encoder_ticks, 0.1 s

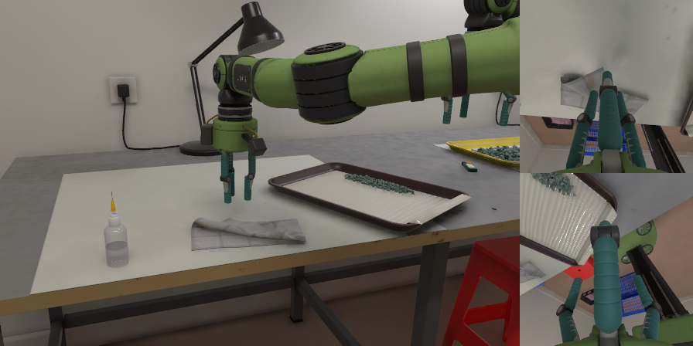R joints 93 6 -79 94 -86 101 -92, 409 55 933, 0 0 -100, 0 -100 0, 102. L joints 68 58 -63 58 76 -91 32, 516 503 798, 0 0 -100, 58 -82 -1, 33. Torso joints 627. Camera -265 727 1077, 91 -32 -28, -33 -94 1
3109,2118,1145,3113,1070,3194,1003,102,2823,2713,1332,2702,2912,1013,2408,33,627

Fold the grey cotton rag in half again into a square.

3110,2118,1145,3114,1070,3194,1004,102,2788,2691,1329,2675,2901,1053,2443,33,627
